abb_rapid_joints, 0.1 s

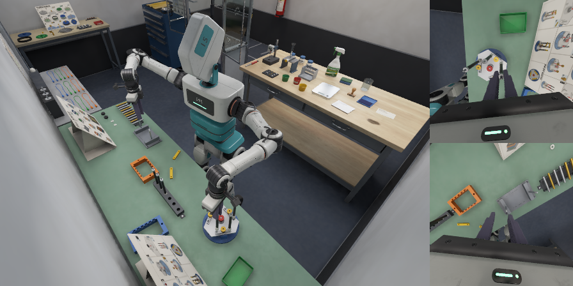R joints 139 65 -118 119 -64 96 101, 355 -295 1111, 0 0 -100, -77 -64 0, 37. L joints 116 55 -111 67 -77 96 -75, 526 451 1080, 0 0 -100, 100 9 0, 14. Torso joints 399. Base. Camera 863 730 1935, -53 -46 -71, -65 76 0
T_ROB_R: MoveAbsJ [139.2,65.1,-117.6,119.4,-64.5,96.1,101.3], vmax, fine, tool0;
T_ROB_R: g_MoveTo 36.8;
T_ROB_L: MoveAbsJ [116.0,54.5,-111.3,66.5,-76.7,96.0,-75.1], vmax, fine, tool0;
T_ROB_L: g_MoveTo 13.6;
Set_torso [398.6];
Set_base [0.0,0.0,0.0];

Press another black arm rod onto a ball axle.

T_ROB_L: MoveAbsJ [116.0,54.5,-111.3,66.4,-76.6,96.1,-74.8], vmax, fine, tool0;
T_ROB_L: g_MoveTo 0.0;
Set_base [-0.1,0.0,0.0];
